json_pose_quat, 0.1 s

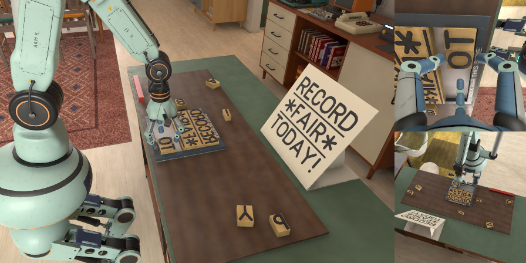R 302 -28 839, 0 0 -100, -88 48 0, 67, tips 0 -41 146, 36 21 146, -35 21 146. Base. Camera 192 -799 1435, 23 77 -60, 96 -28 0
{"arm": {"position": [0.302, -0.028, 0.839], "rotation": [0.001, 0.510, -0.860, 0.001], "gripper": 0.067, "thumb": [0.000, -0.041, 0.146], "index": [0.036, 0.021, 0.146], "middle": [-0.035, 0.021, 0.146]}, "base": [0.000, 0.000, 0.000]}

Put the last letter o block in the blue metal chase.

{"arm": {"position": [0.303, -0.028, 0.844], "rotation": [-0.001, 0.510, -0.860, 0.001], "gripper": 0.065, "thumb": [0.000, -0.042, 0.146], "index": [0.034, 0.020, 0.147], "middle": [-0.035, 0.020, 0.146]}}
